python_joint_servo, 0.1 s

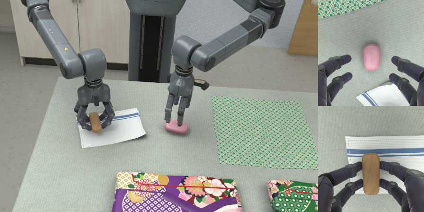R joints 87 44 -98 77 -90 80 106, 674 -196 41, -1 0 -100, -30 95 0, 30, tips 22 -24 175, 22 25 175, -22 25 175, -22 -24 175. L joints 85 38 -90 82 -93 87 28, 644 105 91, 0 0 -100, 96 -28 0, 87, tips 22 53 176, 22 -53 176, -22 -53 176, -22 53 176. Torso joints 644. Camera 1732 -28 1034, -76 4 -65, -1 100 8
right.servo_j([1.518, 0.762, -1.717, 1.339, -1.564, 1.389, 1.848])
right.gripper.move(0.030)
right.move_thumb(0.022, -0.024, 0.175)
right.move_index(0.022, 0.025, 0.175)
right.move_middle(-0.022, 0.025, 0.175)
right.move_ring(-0.022, -0.024, 0.175)
left.servo_j([1.490, 0.666, -1.565, 1.440, -1.632, 1.519, 0.488])
left.gripper.move(0.087)
left.move_thumb(0.022, 0.053, 0.176)
left.move_index(0.022, -0.053, 0.176)
left.move_middle(-0.022, -0.053, 0.176)
left.move_ring(-0.022, 0.053, 0.176)
torso.move(0.644)

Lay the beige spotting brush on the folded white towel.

right.servo_j([1.505, 0.760, -1.720, 1.339, -1.576, 1.368, 1.853])
right.gripper.move(0.015)
right.move_thumb(0.022, -0.011, 0.170)
right.move_index(0.022, 0.005, 0.168)
right.move_middle(-0.022, 0.005, 0.168)
right.move_ring(-0.022, -0.004, 0.168)
left.servo_j([1.490, 0.665, -1.565, 1.439, -1.631, 1.519, 0.487])
left.gripper.move(0.088)
left.move_thumb(0.022, 0.054, 0.176)
